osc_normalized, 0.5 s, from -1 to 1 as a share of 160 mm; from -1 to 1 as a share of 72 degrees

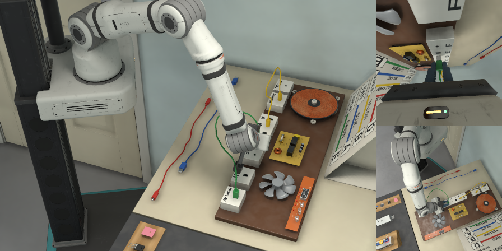R 527 -248 90, 35 66 -66, -89 46 0, 15. Base. Camera 227 -1627 1399, 5 75 -66, 99 -10 -4

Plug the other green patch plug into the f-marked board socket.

[0.000, 0.001, -0.077, 0.000, 0.000, 0.000, 1.00, 0.000, 0.000, 0.000]
